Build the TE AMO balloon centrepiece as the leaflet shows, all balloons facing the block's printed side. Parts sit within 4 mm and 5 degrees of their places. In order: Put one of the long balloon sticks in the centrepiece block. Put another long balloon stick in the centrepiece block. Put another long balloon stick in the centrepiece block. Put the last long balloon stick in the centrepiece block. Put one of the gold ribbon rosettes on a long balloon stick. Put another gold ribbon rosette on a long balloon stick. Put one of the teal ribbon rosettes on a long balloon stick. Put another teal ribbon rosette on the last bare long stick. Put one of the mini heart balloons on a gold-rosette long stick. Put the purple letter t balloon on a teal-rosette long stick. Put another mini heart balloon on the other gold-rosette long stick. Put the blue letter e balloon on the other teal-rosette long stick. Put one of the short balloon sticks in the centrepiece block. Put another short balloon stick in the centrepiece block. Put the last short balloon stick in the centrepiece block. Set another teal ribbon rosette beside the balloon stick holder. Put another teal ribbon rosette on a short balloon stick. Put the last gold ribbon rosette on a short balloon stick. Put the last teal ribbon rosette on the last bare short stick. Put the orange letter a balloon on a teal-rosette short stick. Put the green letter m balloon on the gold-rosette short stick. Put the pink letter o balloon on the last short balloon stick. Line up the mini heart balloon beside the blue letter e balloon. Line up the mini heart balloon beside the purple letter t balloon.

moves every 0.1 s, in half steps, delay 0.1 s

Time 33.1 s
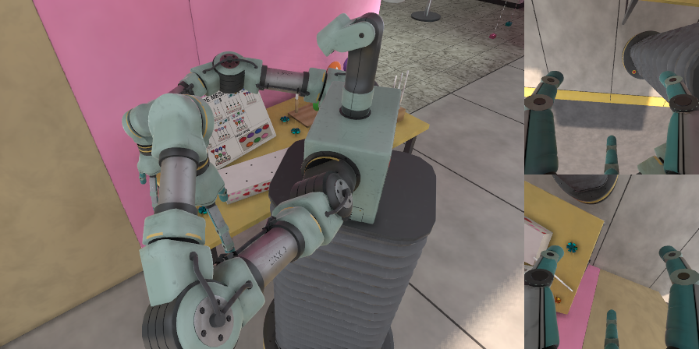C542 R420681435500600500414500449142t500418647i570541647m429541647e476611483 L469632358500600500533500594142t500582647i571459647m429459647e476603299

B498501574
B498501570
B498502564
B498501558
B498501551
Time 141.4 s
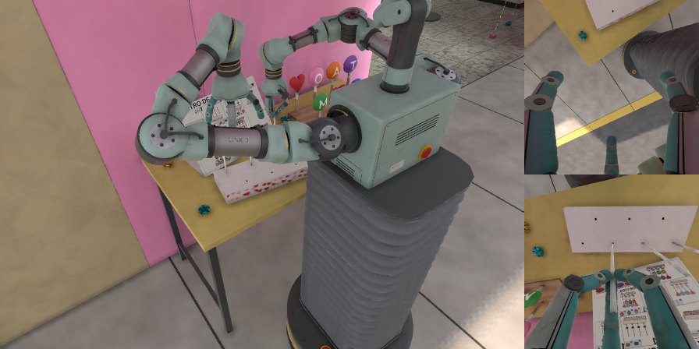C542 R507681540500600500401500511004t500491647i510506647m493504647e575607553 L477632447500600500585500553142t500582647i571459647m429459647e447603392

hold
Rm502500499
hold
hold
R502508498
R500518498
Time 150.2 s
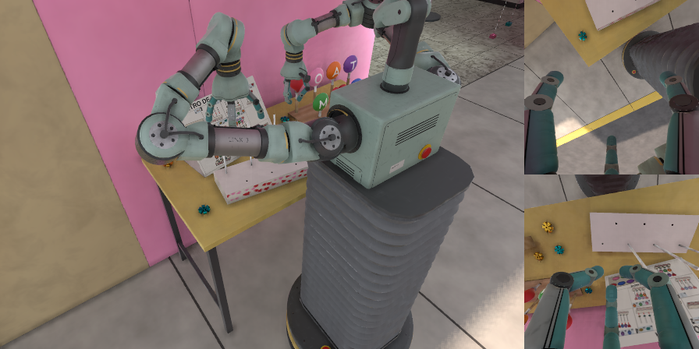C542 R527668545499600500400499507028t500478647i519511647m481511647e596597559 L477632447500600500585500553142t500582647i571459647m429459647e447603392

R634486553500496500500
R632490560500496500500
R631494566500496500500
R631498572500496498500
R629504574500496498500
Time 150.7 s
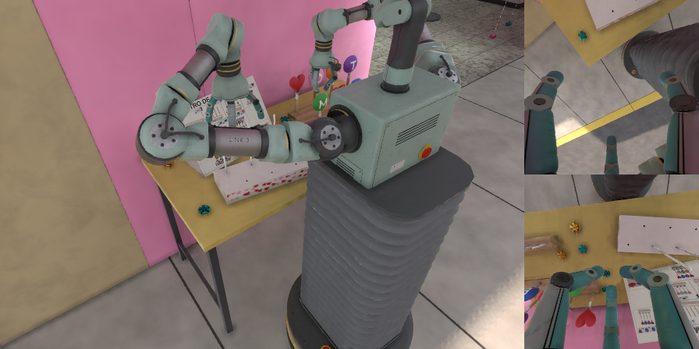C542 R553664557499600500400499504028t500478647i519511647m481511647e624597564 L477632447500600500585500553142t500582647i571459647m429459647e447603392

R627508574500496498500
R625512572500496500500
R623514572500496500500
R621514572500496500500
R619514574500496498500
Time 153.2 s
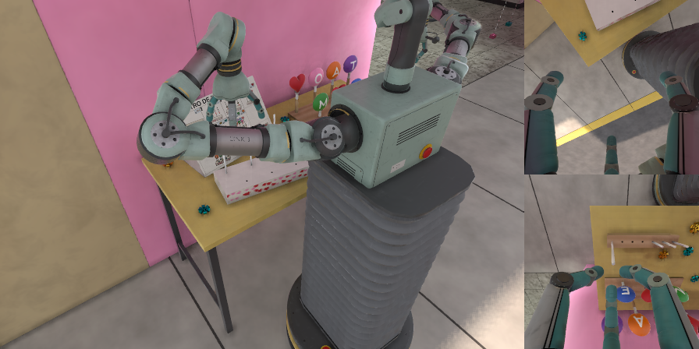C542 R661673624499600500400499493028t500478647i519511647m481511647e672620554 L478632447500600500585500553142t500582647i571459647m429459647e447603392

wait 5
R498496494
R496494494
hold
hold
R500498496500498500500
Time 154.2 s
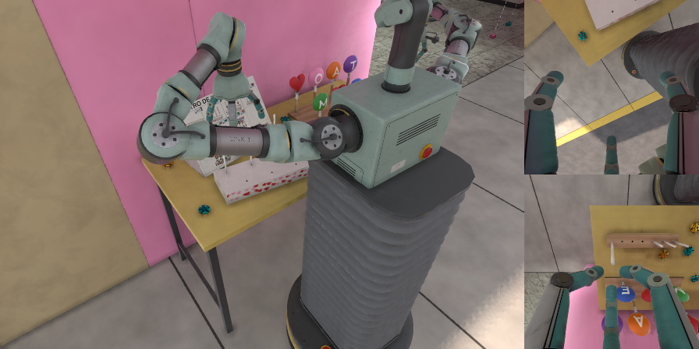C542 R661672624500600500400500493028t500478647i519511647m481511647e672620554 L478631447500600500585500553142t500582647i571459647m429459647e447603392

hold
hold
R502516494
R501534490e506510500
R501556488e510516497
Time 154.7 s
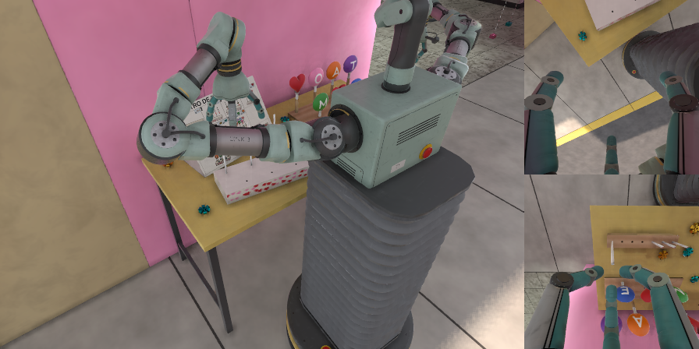C542 R661674624500600500400500492028t500478647i519511647m481511647e672621554 L478631447500600500585500553142t500582647i571459647m429459647e447603392

R503568490500500498500
R501576492
R502578494
R502572496
R500560496
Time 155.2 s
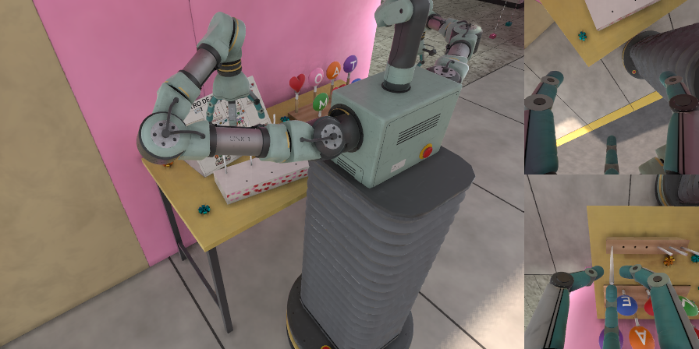C542 R661689622500600499400500492028t500478647i519511647m481511647e674626553 L478632447500600500585500553142t500582647i571459647m429459647e447603392

R500538496
hold
hold
Rt500505500i496497500m504498500
Ri495497500m505498500
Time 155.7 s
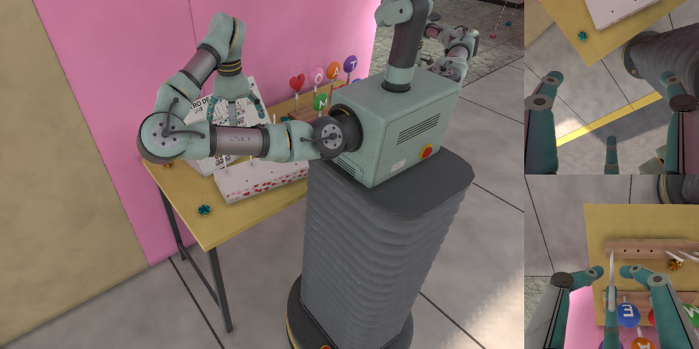C542 R661695622500600500400500492028t500478647i519511647m481511647e674628553 L478631447500600500585500553142t500582647i571459647m429459647e447603392

Rt500505500i495497500m505497500
Rt500505500i495497500m505497500
Rt500505500i495497500m505497500
R500496498t500505500i495497500m505497500
Rt500505500i494497500m505497500
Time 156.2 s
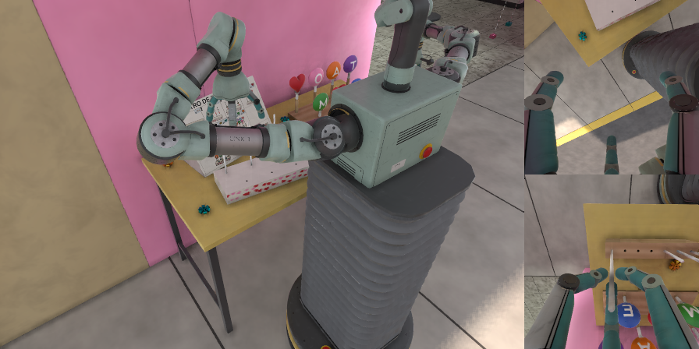C542 R661695622500600500400500492012t500486647i512507647m488507647e674628553 L478631447500600500585500553142t500582647i571459647m429459647e447603392

Rt500505500i494497500m505497500
Rt500505499i494497499m505497499
Rt500502499i496498498m503498498
Ri497498497
hold
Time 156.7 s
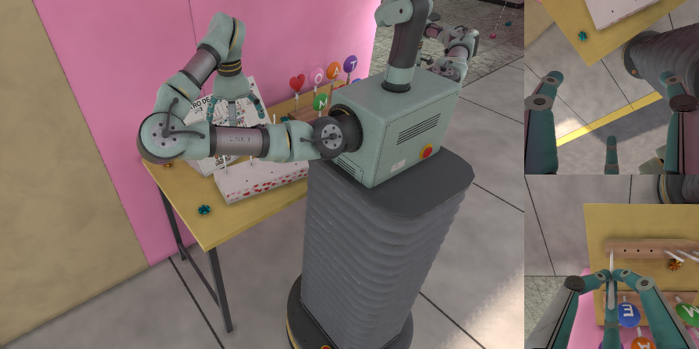C542 R661695622500600500400500492004t500490647i508505648m491505648e674628553 L478632447500600500585500553142t500582647i571459647m429459647e447603392

hold
hold
R500480496
R500460496
R500436496
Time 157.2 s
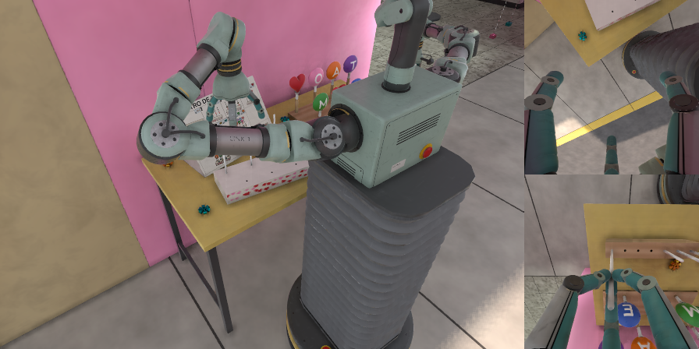C542 R661694622500600500400500492004t500490647i508505647m491505647e674628553 L478632447500600500585500553142t500582647i571459647m429459647e447603392

R498422496
R494412494
R490412493
R481424485
R473442480
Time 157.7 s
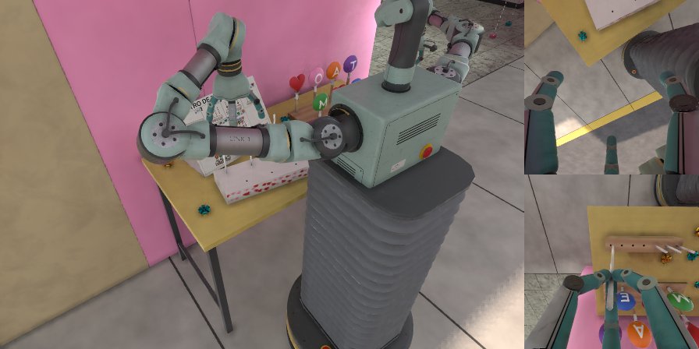C542 R660679622500600500400500492004t500490647i508505647m491505647e674623553 L478631447500600500585500553142t500582647i571459647m429459647e447603392

R477464479
hold
hold
hold
hold
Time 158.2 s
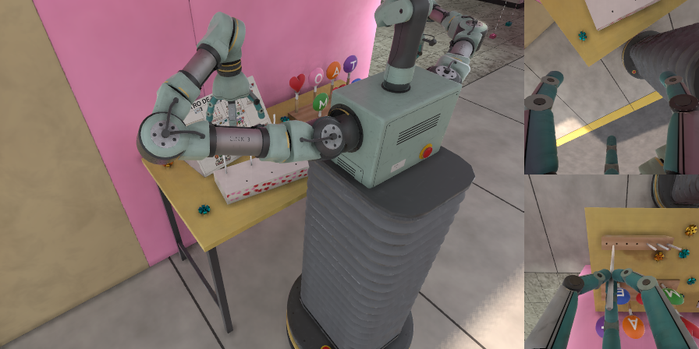C542 R657673619500600500400500492004t500490647i508505647m491505647e676621552 L478632447500600500585500553142t500582647i571459647m429459647e447603392

hold
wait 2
R476492494
R447486487500502500500e485486509
R414480480
R392478471500504500500
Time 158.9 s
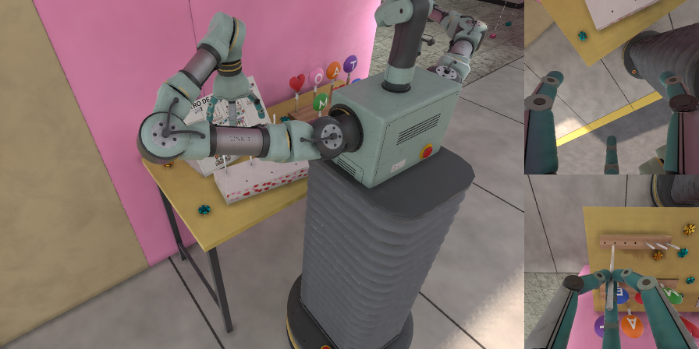C542 R654673619500600500400500493004t500490647i508505647m491505647e675620552 L478631447500600500585500553142t500582647i571459647m429459647e447603392

R377480460500504500500
R371482452500506500500
R368484448
R368486444500506500500
R370488442
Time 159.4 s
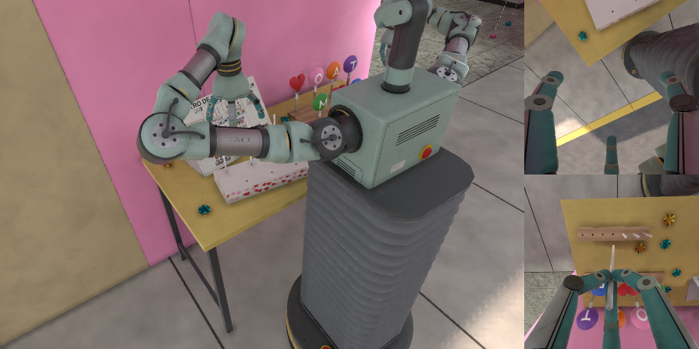C542 R627669611501600500400501496004t500490647i508505647m491505647e668616556 L478632447500600500585500553142t500582647i571459647m429459647e447603392

R370490438500506502500e447476523
R371494434e441472524
R375500430500504500500
R379502428498504500500
R383504425498506500500
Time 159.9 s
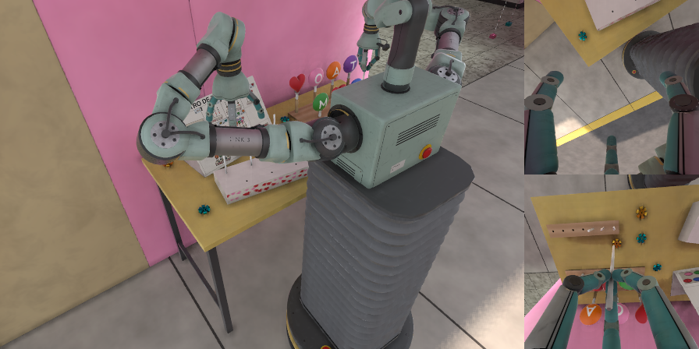C542 R600669599501600500400501500004t500490647i508504647m491505647e657611560 L478632447500600500585500553142t500582647i571459647m429459647e447603392

R383504421
R383506419500506500500
R384506417
R386508417500504502500
R390508415500504502500
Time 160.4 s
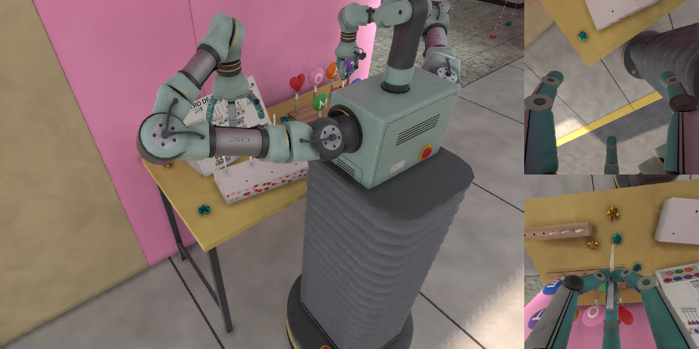C542 R578670585501600500400501503004t500490647i508504647m491505647e644607564 L478632447500600500585500553142t500582647i571459647m429459647e447603392

R390508411500506502500
R392510411
R392512411498506500500
R392514411
R392516411500504500500
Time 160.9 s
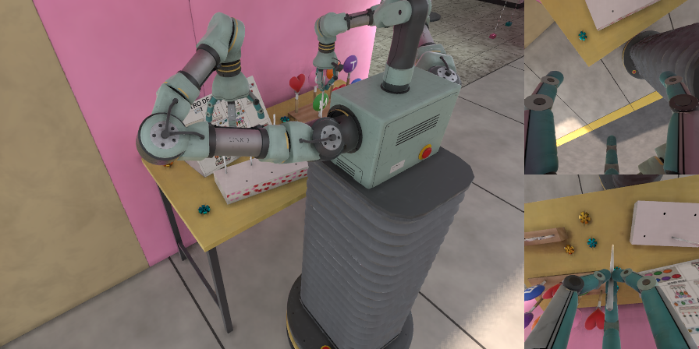C542 R553673567501600500400501507004t500490647i508504647m491505647e619603565 L477632447500600500585500553142t500582647i571459647m429459647e447603392

R398516414500504500500
R407516422500504502500
R432526442500504502500
R457534463
R483530483
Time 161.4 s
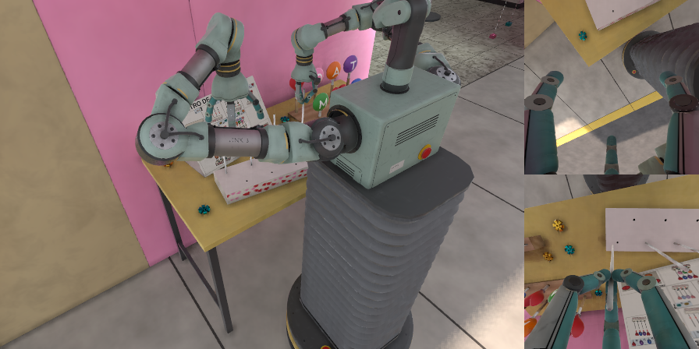C542 R534676552502600500400502509004t500490647i508504647m491505647e602602563 L477632447500600500585500553142t500582647i571459647m429459647e447603392

hold
R502504498
hold
hold
hold
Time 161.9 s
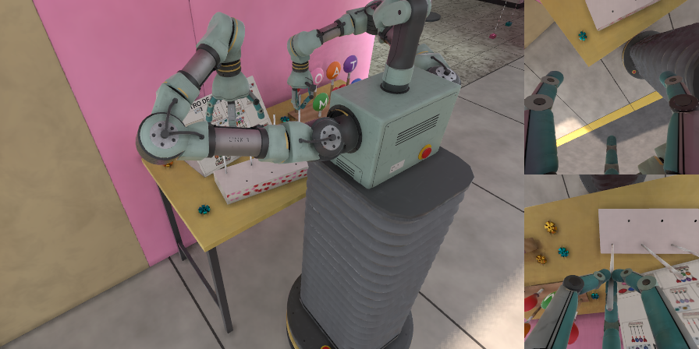C542 R532680550501600500401501510004t500490647i508504647m491505647e598605563 L477632447500600500585500553142t500582647i571459647m429459647e447603392

hold
R504498502
hold
R506498502
hold
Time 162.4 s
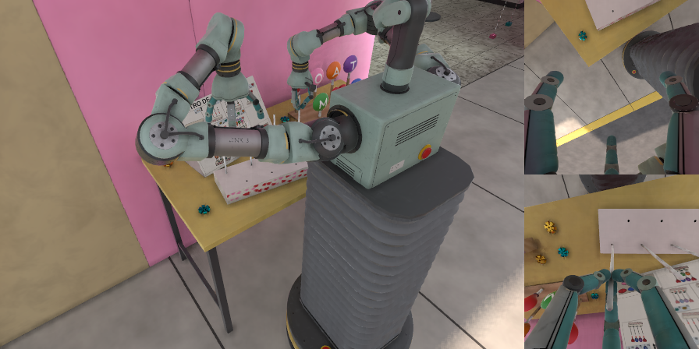C542 R531680550501600500400501510004t500490647i508504647m491505647e598605563 L477632447500600500585500553142t500582647i571459647m429459647e447603392

R504498500
hold
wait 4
R504510500
R506520502
R508528501
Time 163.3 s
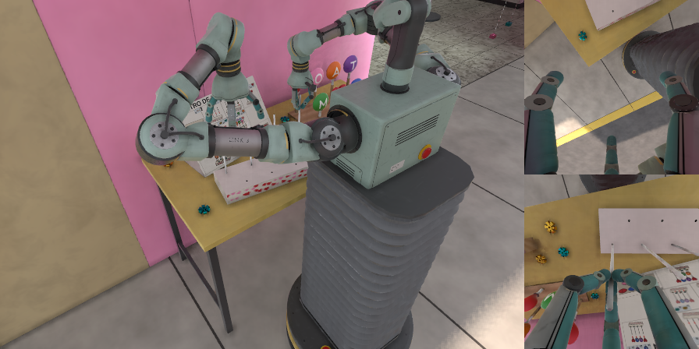C542 R532681550501600500400501510004t500490647i508504647m491505647e599605563 L477632447500600500585500553142t500582647i571459647m429459647e447603392

R506526502
R506516500
R504508500
hold
hold
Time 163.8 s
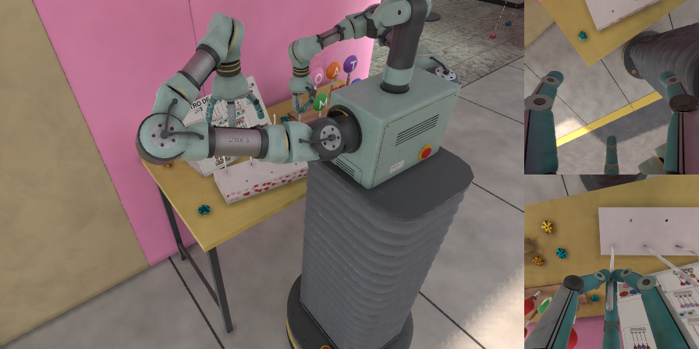C542 R532685551501600500400501510004t500490647i508504647m491505647e599608564 L477632447500600500585500553142t500582647i571459647m429459647e447603392

hold
hold
hold
hold
hold
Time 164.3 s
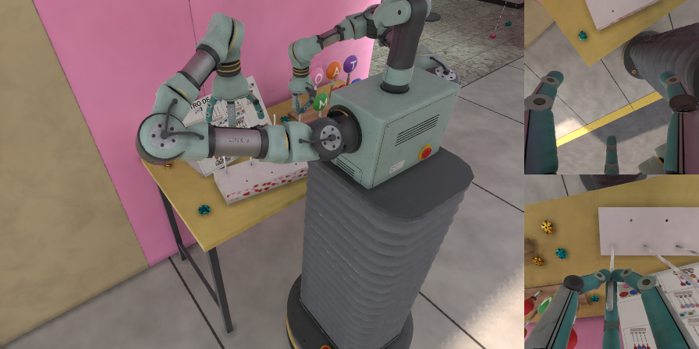C542 R532686551501600500400501510004t500490647i508504647m491505647e599609564 L477632447500600500585500553142t500582647i571459647m429459647e447603392

R502512498
R500526498500500498500
R500536498
R500534500
R502530498
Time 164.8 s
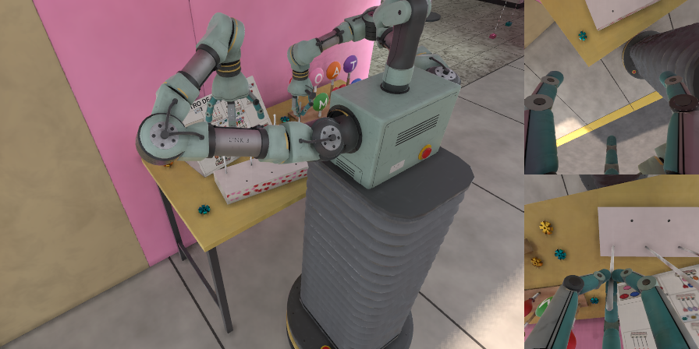C542 R532689551502600500401502510004t500490647i508504647m491505647e598611564 L477632447500600500585500553142t500582647i571459647m429459647e447603392

R502522498502500500500
R502514498
hold
hold
hold
